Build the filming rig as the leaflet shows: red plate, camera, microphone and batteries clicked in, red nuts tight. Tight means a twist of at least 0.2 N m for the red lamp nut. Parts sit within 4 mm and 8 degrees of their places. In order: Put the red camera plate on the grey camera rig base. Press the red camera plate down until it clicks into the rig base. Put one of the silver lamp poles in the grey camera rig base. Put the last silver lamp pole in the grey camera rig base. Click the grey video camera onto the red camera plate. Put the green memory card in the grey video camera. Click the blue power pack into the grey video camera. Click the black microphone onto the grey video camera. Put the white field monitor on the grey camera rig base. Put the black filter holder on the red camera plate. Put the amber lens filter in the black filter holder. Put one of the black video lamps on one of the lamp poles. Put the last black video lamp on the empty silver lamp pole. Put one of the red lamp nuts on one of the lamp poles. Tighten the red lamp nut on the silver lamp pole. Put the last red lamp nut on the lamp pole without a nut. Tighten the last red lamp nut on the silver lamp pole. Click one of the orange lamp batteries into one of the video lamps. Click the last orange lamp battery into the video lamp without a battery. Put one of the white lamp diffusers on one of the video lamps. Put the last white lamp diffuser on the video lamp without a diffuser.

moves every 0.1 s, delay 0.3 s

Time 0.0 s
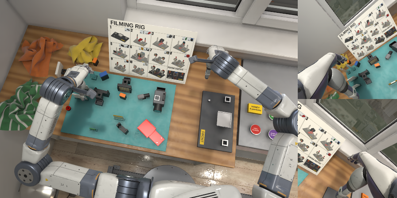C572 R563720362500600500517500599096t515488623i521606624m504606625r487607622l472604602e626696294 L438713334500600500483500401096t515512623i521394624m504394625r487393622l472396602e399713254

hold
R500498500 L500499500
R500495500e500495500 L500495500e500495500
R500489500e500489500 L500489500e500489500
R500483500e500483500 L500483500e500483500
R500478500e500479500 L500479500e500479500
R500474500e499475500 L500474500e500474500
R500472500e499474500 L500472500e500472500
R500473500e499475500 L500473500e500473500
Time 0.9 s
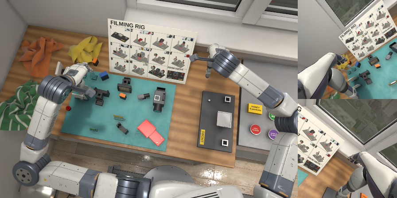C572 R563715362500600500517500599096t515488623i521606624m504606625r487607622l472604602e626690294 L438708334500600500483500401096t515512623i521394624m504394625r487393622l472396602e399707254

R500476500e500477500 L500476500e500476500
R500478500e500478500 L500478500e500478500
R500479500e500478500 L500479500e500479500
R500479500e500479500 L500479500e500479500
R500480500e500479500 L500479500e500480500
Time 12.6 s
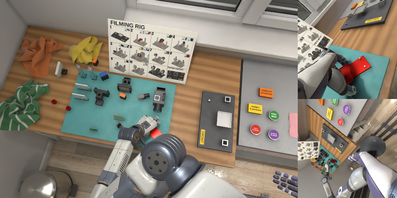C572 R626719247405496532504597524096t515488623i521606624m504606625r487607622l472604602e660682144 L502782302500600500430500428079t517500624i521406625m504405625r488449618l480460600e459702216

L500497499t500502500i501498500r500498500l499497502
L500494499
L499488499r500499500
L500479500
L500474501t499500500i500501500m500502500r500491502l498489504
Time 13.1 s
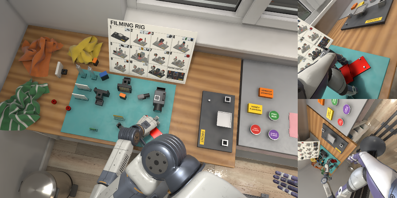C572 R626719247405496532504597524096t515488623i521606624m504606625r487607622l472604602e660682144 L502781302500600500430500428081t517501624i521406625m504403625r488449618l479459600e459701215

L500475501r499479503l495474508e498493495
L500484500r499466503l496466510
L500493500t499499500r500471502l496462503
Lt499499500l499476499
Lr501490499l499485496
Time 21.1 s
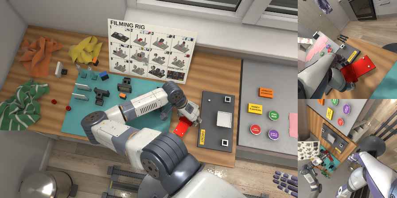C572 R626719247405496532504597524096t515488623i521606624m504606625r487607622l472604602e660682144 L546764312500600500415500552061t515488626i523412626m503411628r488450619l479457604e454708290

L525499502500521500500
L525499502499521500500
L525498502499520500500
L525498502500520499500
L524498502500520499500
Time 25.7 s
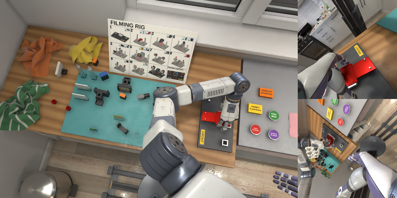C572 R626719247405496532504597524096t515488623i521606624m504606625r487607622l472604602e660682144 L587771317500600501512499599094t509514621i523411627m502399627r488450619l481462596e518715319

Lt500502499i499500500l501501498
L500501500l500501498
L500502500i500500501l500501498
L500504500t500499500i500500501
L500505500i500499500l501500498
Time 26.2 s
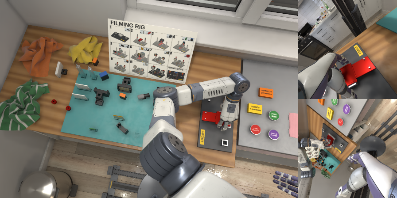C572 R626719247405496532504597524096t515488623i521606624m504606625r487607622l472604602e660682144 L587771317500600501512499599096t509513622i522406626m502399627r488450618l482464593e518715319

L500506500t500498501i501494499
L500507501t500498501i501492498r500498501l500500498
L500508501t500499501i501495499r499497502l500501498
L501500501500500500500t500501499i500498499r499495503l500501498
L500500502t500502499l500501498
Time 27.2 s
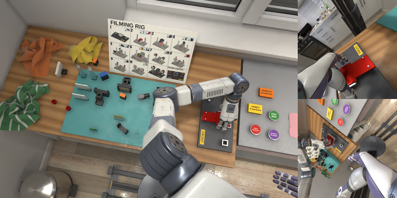C572 R626719247405496532504597524096t515488623i521606624m504606625r487607622l472604602e660682144 L587772317501600501512499599096t509515621i523398625m502399627r488449618l482466587e517715319

L500502501i500499500l500500498
L499501501500500500500i500502501
L499500501i500501500
L500499501i500499500r499496502
L500494501
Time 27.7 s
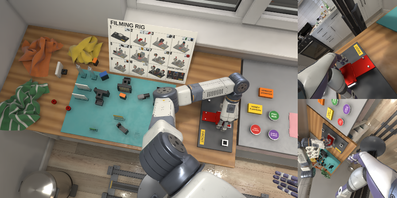C572 R625719247405496532504597524096t515488623i521606624m504606625r487607622l472604602e660682144 L587772317501600501512499599096t508516621i523400626m502399627r488449619l482466583e517715319

L499487501i500499500
L488481504500496500500t500498501i499500500
L474478509500491500500t500495502i499499500m501499499
L463482513500485500500t500494502i499498499
L461487513500482500500t500495502m501499499
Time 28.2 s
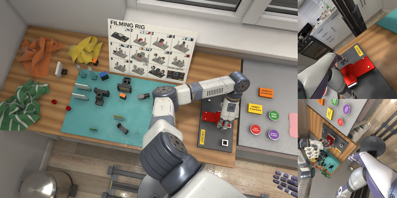C572 R626719247405496532504597524096t515488623i521606624m504606625r487607622l472604602e660682144 L587769317501600501512499599096t508516621i523399626m502399627r487445621l482466583e517715319

L462493513500480500500i499497499m501499499
L463494513500479500500t501498501i499496499
L464495514499479500500
L464495514499479500500
L464495514500479500500
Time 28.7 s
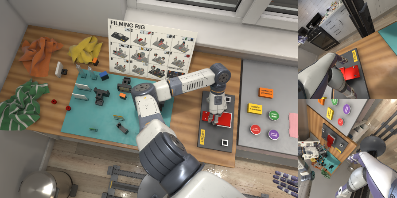C572 R625719247405496532504597524096t515488623i521606624m504606625r487607622l472604602e660682144 L570762323501600502485499599096t508509623i521400626m504398626r487445621l482466583e497712321

L464494514500479500500
L463494514500479500500
L464494514499480500500
L464495513500480500500
L466495513500480500500
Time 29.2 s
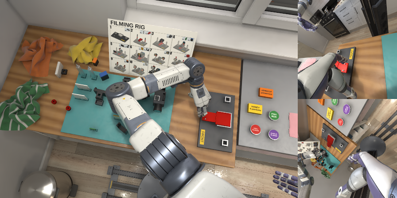C572 R626719247405496532504597524096t515488623i521606624m504606625r487607622l472604602e660682144 L553759329501600501452499588096t509508624i521397625m504397626r487445621l482466583e474704318

L465495513500479501500
L465495514499479500500e469478482
L464496514500479500500e471485476
L465497513500479500500
L465496512500479501500
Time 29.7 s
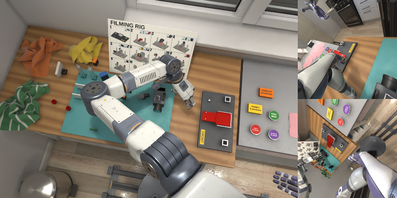C572 R626719247405496532504597524096t515488623i521606624m504606625r487607622l472604602e660682144 L536756336500600501425499566096t509508624i521397625m504397626r487445621l482466583e455691313

L464494513500480501500
L462493513500480500500
L462494513500480500500
L463495513500479500500
L464495514500479501500
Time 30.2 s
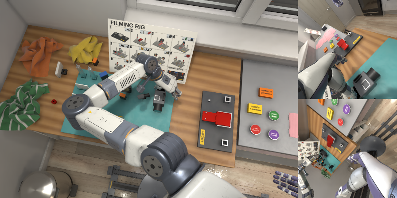C572 R626719247405496532504597524096t515488623i521606624m504606625r487607622l472604602e660682144 L518754342500600501407500536096t509508624i521397625m504397626r487445621l482466583e443687299

L463495514500479501500e496512470
L464495514500480501500e498513472
L464495513500479500500e502518472
L464495513500479500500e503516476
L464495512500479500500e503512480
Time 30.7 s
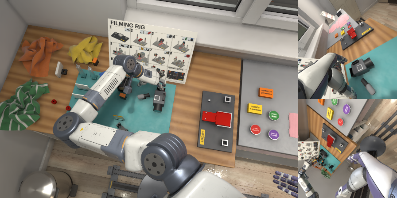C572 R626719247405496532504597524096t515488623i521606624m504606625r487607622l472604602e660682144 L500751348500600500400500502096t509508624i521397625m504397626r487445621l482466583e438690284

L464494513500480500500
L464494514500480500500
L464494515500479501500e501504489
L465494514500479501500e506511490
L466494514500480500500e506511492
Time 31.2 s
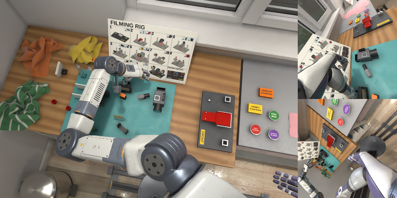C572 R626719247405496532504597524096t515488623i521606624m504606625r487607622l472604602e660682144 L483748354501600500405501468096t509508624i521397625m504397626r487445621l482466583e439696272

L465495512500480500500
L464495512500479500500
L464495512500479500500
L464495513500479500500
L464495513500480501500
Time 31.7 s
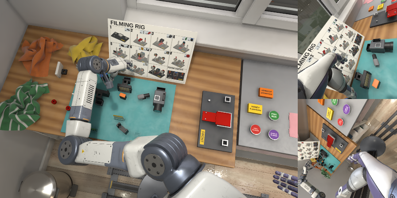C572 R626719247405496532504597524096t515488623i521606624m504606625r487607622l472604602e660682144 L466745361501600500422500438096t509508624i521397625m504397626r487445621l482466583e440699268

L463496514500480501500
L463496515500479501500
L464495515500479500500
L464494514501479500500
L464494513501480500500
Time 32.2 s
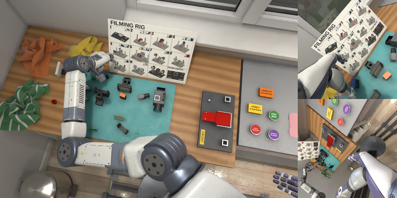C572 R626719247405496532504597524096t515488623i521606624m504606625r487607622l472604602e660682144 L446743368501600499451500413096t509508624i521397625m504397626r487445621l482466583e439698267

L465498512500483501500
L465503513500487501500
L475509510500492501500
L487512505
L498509501
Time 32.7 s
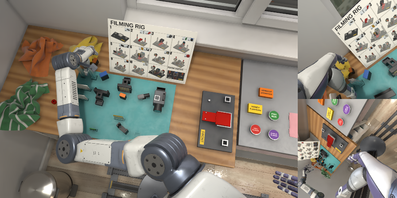C572 R626719247405496532504597524096t515488623i521606624m504606625r487607622l472604602e660682144 L431741373501600500477500403096t509508624i521397625m504397626r487445621l482466583e439697270

hold
hold
hold
hold
Lm500501500
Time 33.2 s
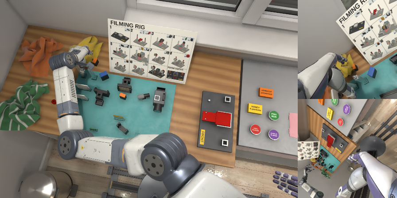C572 R626719247405496532504597524096t515488623i521606624m504606625r487607622l472604602e660682144 L426745375500600500482500402096t509508624i521397625m504397626r487445621l482466583e440697273

Lt501500500i499500500m500510500r500502499
L500500500t503502500i497499500m500536490r502513487l500501496
Lt504503500i495498499m501553467r504518467l500500488
Lt505504500m502545453r503512454l499498483
Lm502522462r501500463l498496484
Lr499497480l497495489
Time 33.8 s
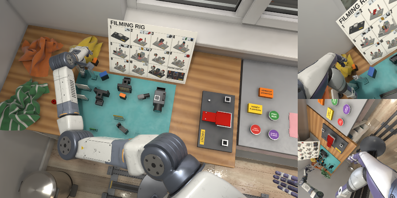C572 R626719247405496532504597524096t515488623i521606624m504606625r487607622l472604602e660682144 L426745375500600500482500402079t512510623i518397625m504435614r489459605l482466578e440697273

Lm500501493r500498494
Lr500500498
Lr500500498
hold
Lt499498501i499501500
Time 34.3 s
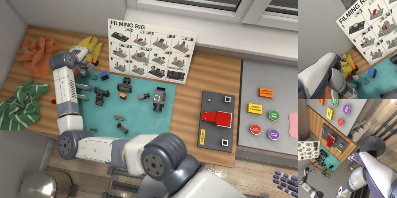C572 R626719247405496532504597524096t515488623i521606624m504606625r487607622l472604602e660682144 L426745375500600500482500402071t515512623i516395624m506457574r490460567l479461560e440697273

L500503500t499483502i499511502
L499508500
L499513500t500487500i500514500
L499515500t500492500i500511500
L500516499500499500500t500489500i500510500
L500517499t500487500i500512500
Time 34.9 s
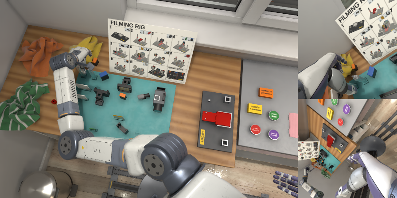C572 R626719247405496532504597524096t515488623i521606624m504606625r487607622l472604602e660682144 L425747375500600500482500402049t515496625i515407626m506457574r490460566l479461560e440698273

L500518499i500511500
L500519499t500491500i500511500
L499517500t500499499i500503499r500500499l500500499
L499514500t501493499i501508499m500500498r500500497l500500498
L500509500t501500500i500503500m500499500r499500500l501500500
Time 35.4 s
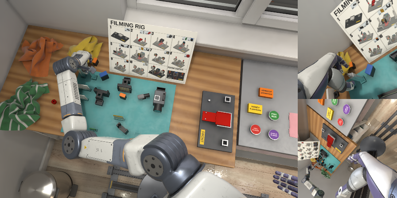C572 R626719247405496532504597524096t515488623i521606624m504606625r487607622l472604602e660682144 L425755375500600500483500401027t515482625i515423626m506457574r490460566l479461560e442701274

Lt501495499i501507499m500500499r500500499l501500499
Lt500502500i500499500m500500501r500500502l500500501
L500500500t499500500i499498500m500500501r500500501
Lt499501501i499497501
Lt500496500i499503500
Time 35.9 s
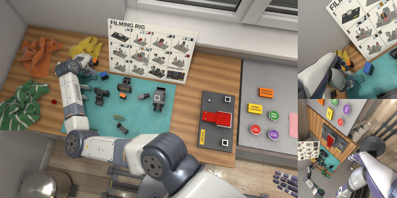C572 R626719247405496532504597524096t515488623i521606624m504606625r487607622l472604602e660682144 L425760375500600500483500401018t516477624i516432625m506457573r490460565l479461559e444703274

Li500504500
Lt500495500i500505500
Lt500496500i500504500
Li500504500
Lt500496500i500505500
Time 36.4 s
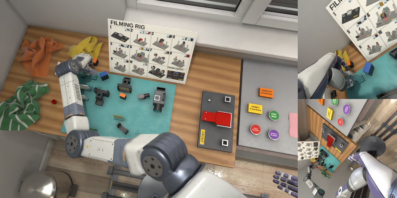C572 R626719247405496532504597524096t515488623i521606624m504606625r487607622l472604602e660682144 L425760375500600500483500401016t515475624i515432625m506457574r490460566l478461560e444703274

Li500505500
Lt500496500i500505500
Lt500496500i501505500
Lt500496500i501505500
Lt500498499i500504499
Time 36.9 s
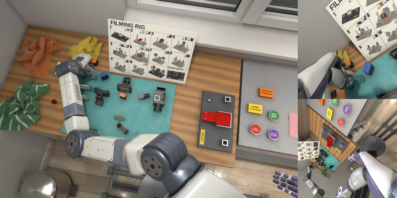C572 R626719247405496532504597524096t515488623i521606624m504606625r487607622l472604602e660682144 L425760375500600500483500401007t515469624i515438625m506457574r490460566l478461560e444703274

Lt501492498i501508497m500500498r500500498l501500498
Lt501487496i502513495m500500497r500500497
Lt501486495l501500497
Lt501485495i502513495m500500497r500500497
Lm500500497r500500497l501500498
Lm500500497l501500498
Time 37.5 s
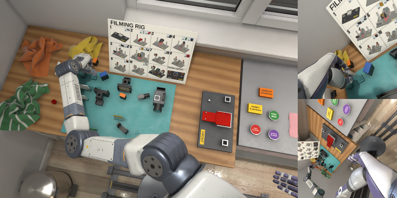C572 R626719247405496532504597524096t515488623i521606624m504606625r487607622l472604602e660682144 L425760375500600500483500401004t515468624i516442625m506456572r490460564l479461558e444703274

Lm500500497r500500497l500500498
hold
Lm500500497r500499497l500500498
L500495500
L500488500m500500497r500499498l500499498
L499478500
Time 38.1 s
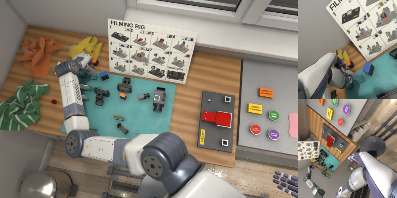C572 R626719247405496532504597524096t515488623i521606624m504606625r487607622l472604602e660682144 L425760375500600500483500401003t515467624i516442625m506456567r490460559l479461554e444703274

L499470500e489486497
L508463498500502500500m500499498r500499499l500499499
L521458495500505500500
L538465492500509500500
L551480491499513500500t502485496r499498499l500499499
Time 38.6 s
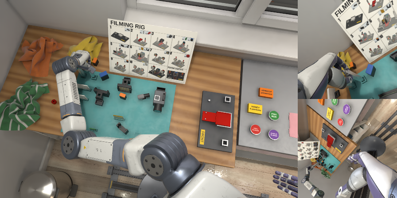C572 R626719247405496532504597524096t515488623i521606624m504606625r487607622l472604602e660682144 L425751375500600500483500401004t515467624i516442625m506456564r490459557l478460552e441700273

L558494490499515499500
L560499490499516499500
L561500489500516499500
L561501488500516499500
L562502487500516499500
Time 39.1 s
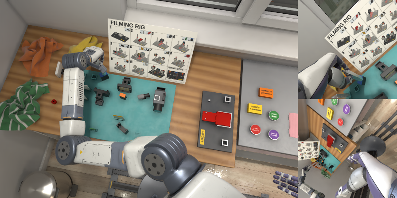C572 R626719247405496532504597524096t515488623i521606624m504606625r487607622l472604602e660683144 L446740371500600500465500406004t515467624i516441625m506455562r490457556l478458551e439697268

L562501487500516500500
L562500488500516500500
L562500490500516499500
L561500490499515499500e502499518
L559500489500515499500
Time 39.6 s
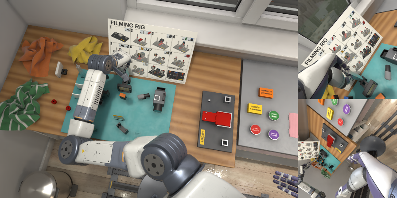C572 R626719247405496532504597524096t515488623i521606624m504606625r487607622l472604602e660683144 L476740365499600500442500419004t515467624i516441625m506455562r490457556l478458550e440700268

L559500488500516500500
L560500488500516500500
L562499488500516500500
L562500488500515499500
L562500487500515499500
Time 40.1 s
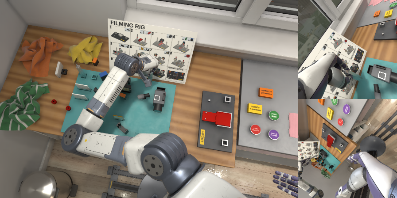C572 R626719247405496532504597524096t515488623i521606624m504606625r487607622l472604602e660682144 L505741360499600500423500437004t515467624i516441625m506455562r490457556l478458550e442700276

L562500487499516499500
L561499487500516500500
L560498488500516500500
L560498488500515499500
L560499488500515499500
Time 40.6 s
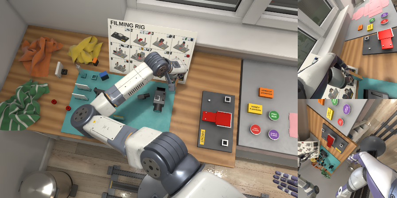C572 R626719247405496532504597524096t515488623i521606624m504606625r487607622l472604602e660682144 L535741355500600500409499459004t515467624i516441625m506455562r490457556l478458550e448699294

L560500487500515499500e545516529
L561500487500516499500e552522524
L562500488500516499500e558524520
L561499490500516499500
L561499490500515499500
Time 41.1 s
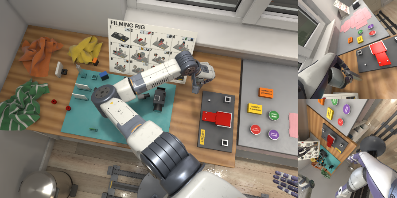C572 R625719247405496532504597524096t515488623i521606624m504606625r487607622l472604602e660682144 L566740348499600500401499486004t515467624i516441625m506455562r490457556l478458550e468703315

L561500489500515499500
L554507489500513500500
L542517490500510500500
L525522493
L511519497
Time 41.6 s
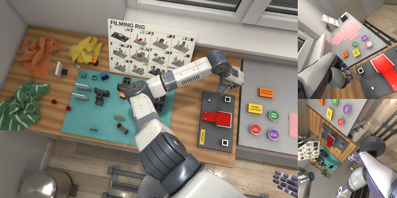C572 R626719247405496532504597524096t515488623i521606624m504606625r487607622l472604602e660682144 L593741344500600500400500509004t515467624i516441625m506455562r490457556l478458550e491710321

L502511500
L499505500
hold
hold
hold
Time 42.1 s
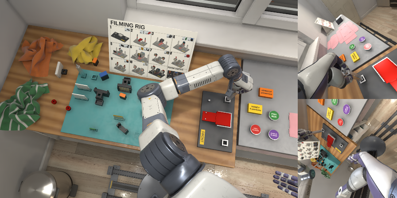C572 R626719247405496532504597524096t515488623i521606624m504606625r487607622l472604602e660682144 L602749342499600500401499516004t515467624i516441625m506455562r490457556l478458550e503713321

L500500500
L499502501500500499500
L499503501
L498504501500499498500
L499504501
